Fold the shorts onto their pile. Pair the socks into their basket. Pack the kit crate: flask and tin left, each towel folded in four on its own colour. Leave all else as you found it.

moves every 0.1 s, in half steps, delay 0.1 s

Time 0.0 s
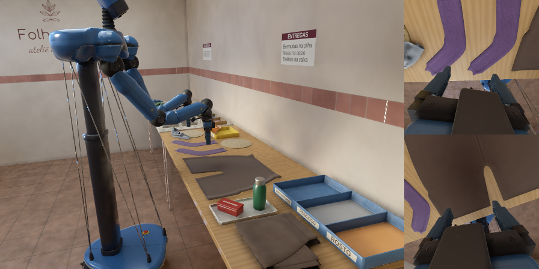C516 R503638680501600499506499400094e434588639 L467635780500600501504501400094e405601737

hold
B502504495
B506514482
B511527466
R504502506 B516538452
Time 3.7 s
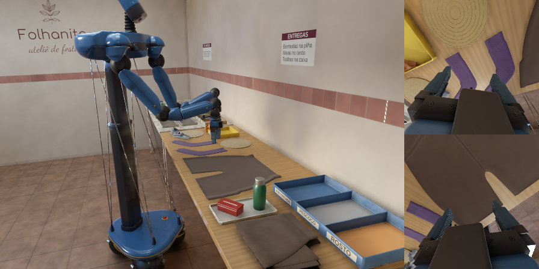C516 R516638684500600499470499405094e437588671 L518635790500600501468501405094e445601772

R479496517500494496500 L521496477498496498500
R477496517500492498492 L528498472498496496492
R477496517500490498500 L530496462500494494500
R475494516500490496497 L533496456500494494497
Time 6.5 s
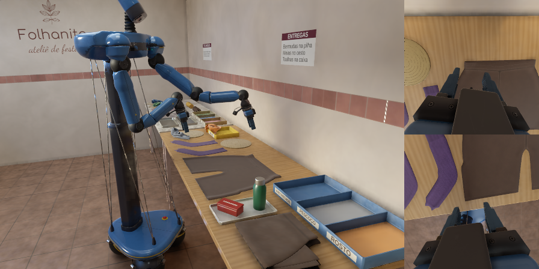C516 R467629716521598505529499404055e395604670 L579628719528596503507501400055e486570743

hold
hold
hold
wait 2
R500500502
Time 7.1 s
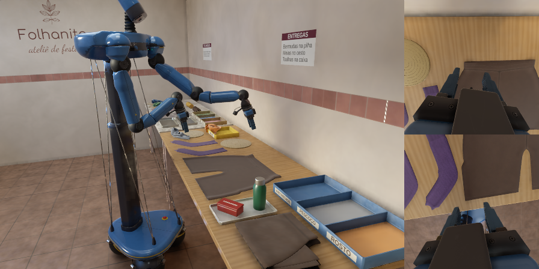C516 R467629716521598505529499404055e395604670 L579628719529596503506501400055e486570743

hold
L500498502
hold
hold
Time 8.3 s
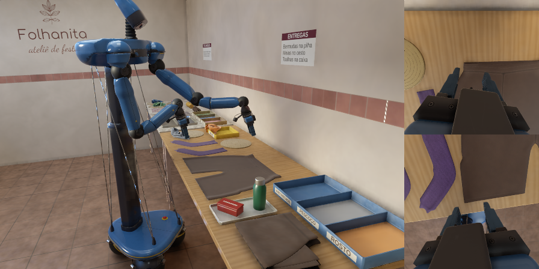C516 R467642716521598505529499404055e395616670 L579642720529596503507501400055e486582743

R500538500e500540500 L500536500e500540500
R500538500e500540500 L498538500e500540500
R500538500e498540500 L498540500e500540500
R500538500e498540500 L500540500e500540500
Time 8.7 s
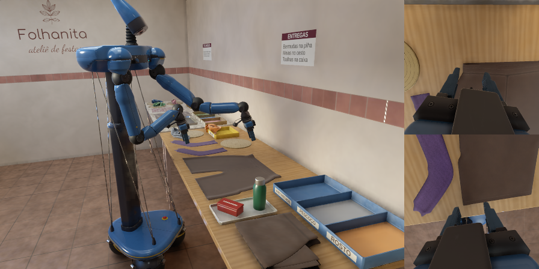C516 R467651716521598505529499404055e395625670 L579650720529596503506501400055e486591743

R498538500e500540500 L500540500e500540500
R498538500e500540500 L500536500e500540500
R500538500e500540500 L500536500e500540500
R500538500e500540500 L500538500e500540500
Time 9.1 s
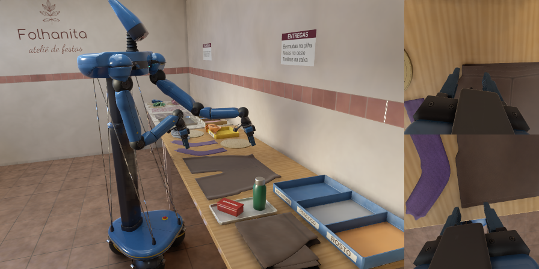C516 R467660716521598505529499404055e395634670 L579659720529596503506501400055e486600743

R500540500e500540500 L500540500e500540500
R500536500e500540500 L500536500e500540500
R500526500e504540502 L500526500e498540500
R500512500e504524502 L498512500e498526500
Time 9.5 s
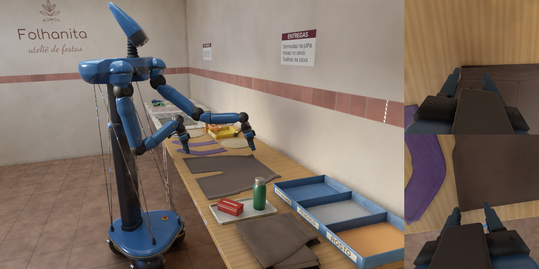C516 R467667716521598505529499404055e395640670 L579666720529596503506501400055e486606743

hold
hold
hold
hold
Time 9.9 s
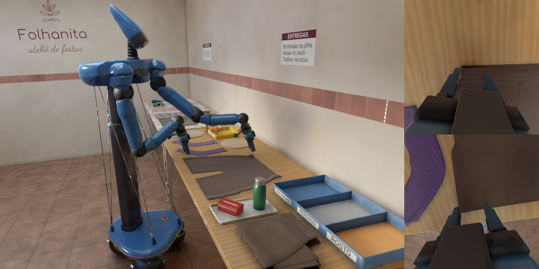C516 R467668716521598505529499404055e395643670 L579667720529596503506501400055e486609743

R500502500 L500502500
R500508502 L502510498
R498516506500500502500 L502516498
R497524508498500504500 L502522498
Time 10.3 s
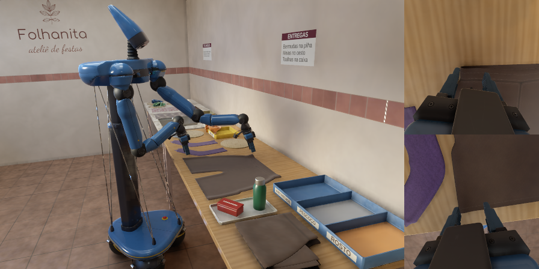C516 R467670717520598505529499404055e395643670 L579669719529596503507501400055e487609743

R499526508498500504500 L502528498
R499528508500500504500 L502530498
R497528508500500504500 L502528500
R498524506 L502526500
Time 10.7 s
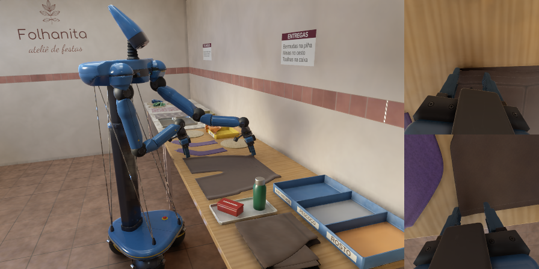C516 R466675718517598504529499404055e395643670 L580675719529596503506501400055e488607742

R498520502 L502522500
R498518500 L500518500
R500516500 L500516500
R500514500 L500514500
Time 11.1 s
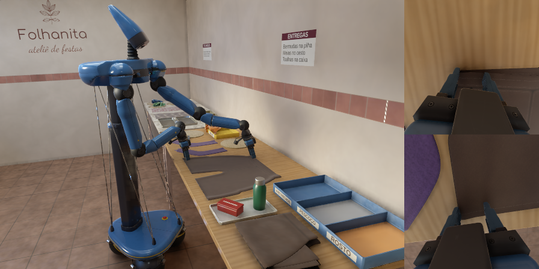C516 R466680719517599504529499404055e395643670 L580680719529596503506501400055e490604742

R500512498 L500512500
R500508498 L498512500
R502506500500500502500 L498514500
R502506500
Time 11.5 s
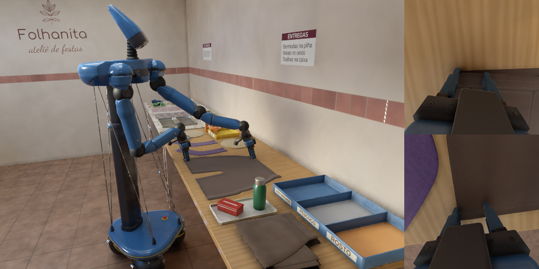C516 R466682719517598504529499404055e394643670 L580680719529596503506501400055e490603742

R502506498
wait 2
R502506500500500500490 L498514500502500500491
R502506500500500500490
R502506498500500500490
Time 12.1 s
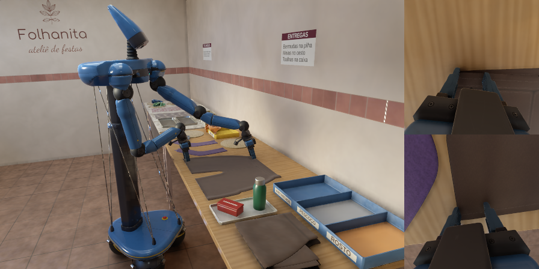C516 R466682719517599503529499404055e395643670 L580680719530595503506501400055e490603742

hold
hold
R500506500500500502503
R500506500500500502495 L498514504502498502494
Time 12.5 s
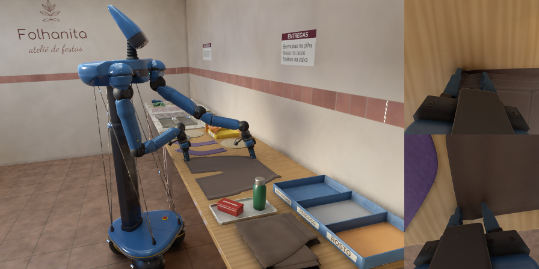C516 R466682719517598503529498404045e394643670 L580680718530595503506501400046e490603742

R502506500
hold
hold
hold
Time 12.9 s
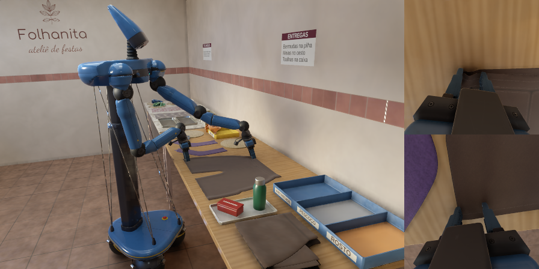C516 R466682719517599503529498404045e395643670 L580680718529596503507501400041e491603741

hold
R500506500500500500492 L498514504502500500492
hold
L498514504502500502492
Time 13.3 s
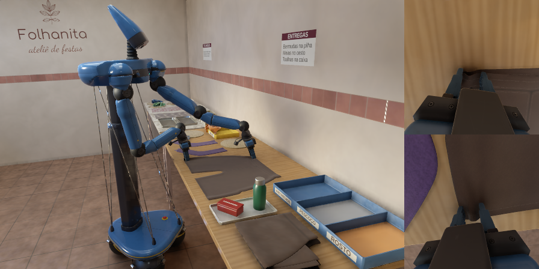C516 R466682719517599503529498404033e395643670 L580680718530596503507501400041e490603741

hold
hold
L498514506
R500506500500500502492 L498514506502500500492
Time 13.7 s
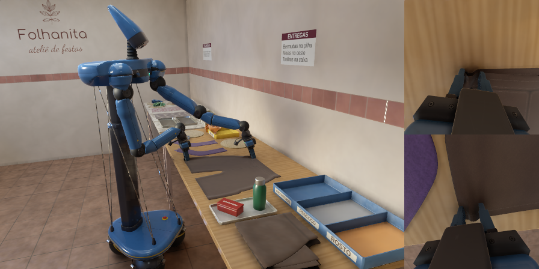C516 R466682719517598503529498404033e395643670 L580680718529596503507501400034e491602741

hold
hold
hold
R502506502502500500493 L498514504502500502492
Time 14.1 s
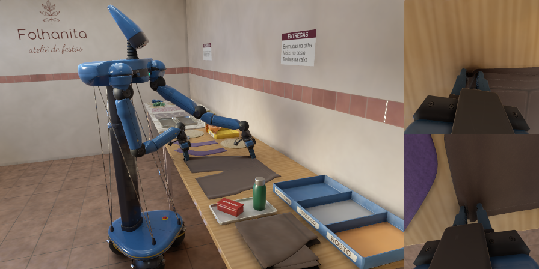C516 R466682718517599503529498404026e395643670 L580680718530595503507501400026e490603741

hold
R500506500500500502500
hold
R500506500500500502492 L498514506502500500493
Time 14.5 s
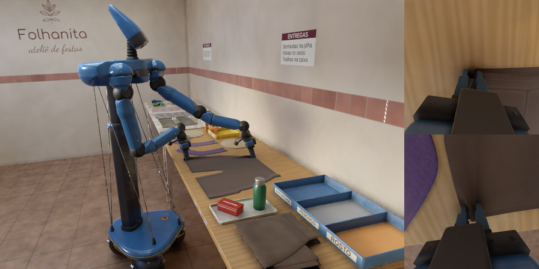C516 R466682719517598504529499404020e395643670 L580680718529596503507501400019e491602741

hold
hold
hold
R500506502500500500493 L498514504500500502493
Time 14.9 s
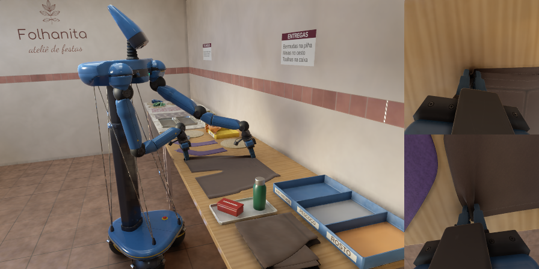C516 R466682719517599504529499404014e395643670 L580680718530595503507501400014e490603741

R500506500500500500493
R500506500500500502497
hold
hold
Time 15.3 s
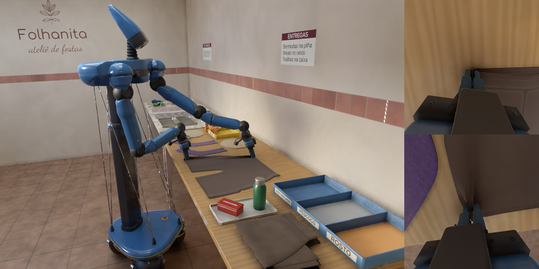C516 R466682719517599504529499404011e395643670 L580680718529596502507501400009e491603742

R500506500500500502495
hold
hold
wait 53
R500498500500500500500 L498510504
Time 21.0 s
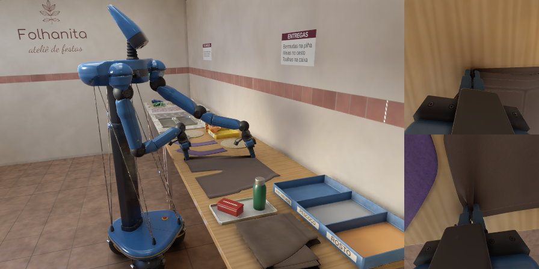C516 R466682719517599504529499404011e395643670 L580680718529596503507501400009e491603742

R500488498500500498500 L496504504502500500500
R500476496502500496500 L496496502
R500468494502500494500 L498488500
R501464492500500494500 L500480496
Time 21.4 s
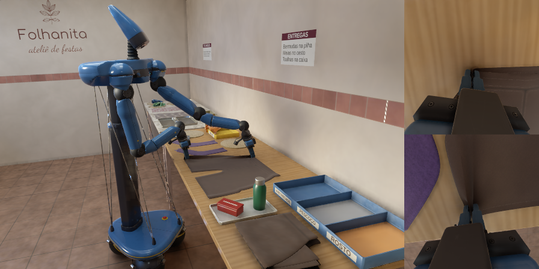C516 R467678718519598505528499404009e394644669 L580680719529596503507501400008e489605742

R503460492501500492500 L500474496500500498500
R503456490503500492500 L500476496
R499456488503500492500 L500478494
R501458488503500490500 L502478494500498498500
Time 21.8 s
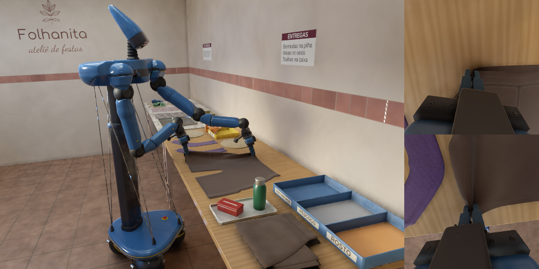C516 R467669716524597506528499404009e393644669 L580675718530595503507501400008e488607742

R505462486503500490500 L500478494
R505464482503500490500 L498480494500500498500
R505462480503500488500 L500480494
R506460474503500486500 L503480492500500498500
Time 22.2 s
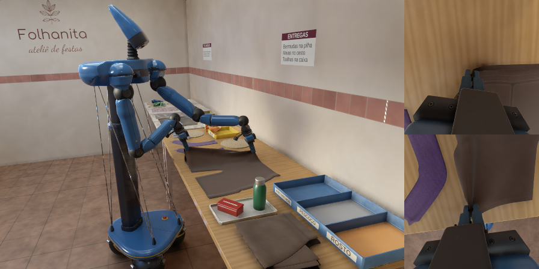C516 R468660712532594508528499404009e392644668 L580670716531595503507501400008e487608741

R508460466503500484500 L505478490
R508460462505500484500 L505478488500500498500
R508460462505500484500 L505478488
R508462462503500484500 L505478488500500498500
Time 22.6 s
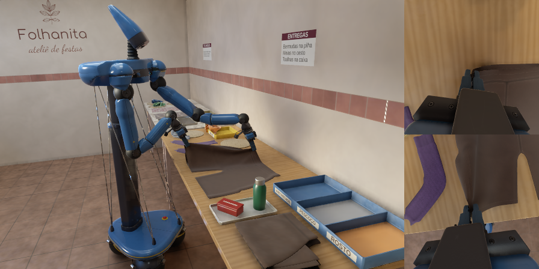C516 R470651705543590512528499404009e389644665 L581665714532595503507501400008e487607740

R510464465503500484500 L505480488500500496500
R508472468503500486500 L503486490
R508478474503500490500 L501488492
R505486486502500494500
